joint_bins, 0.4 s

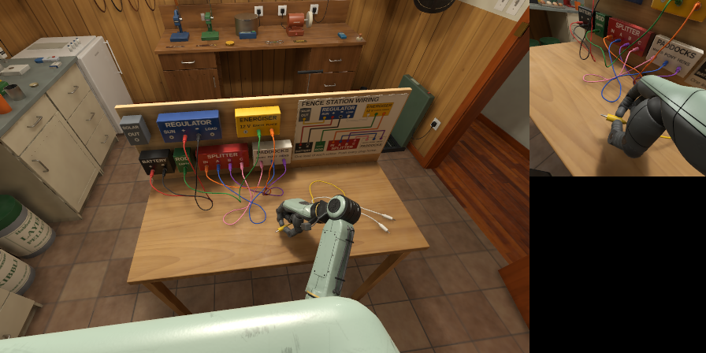R joints -62 14 101 41 -98 -28, 155 491 60, -35 -13 -93, -35 94 0, 0, tips 23 41 129, 25 66 131, 8 54 76, -14 52 67. Torso joints 685. Base. Head 83 48. Camera 39 78 804, 8 66 -74, 99 -12 0

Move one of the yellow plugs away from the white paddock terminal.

121 105 161 127 124 140 0 128 128 128 128 128 128 128 128 128 128 128 128 128 128 128 128 128 128
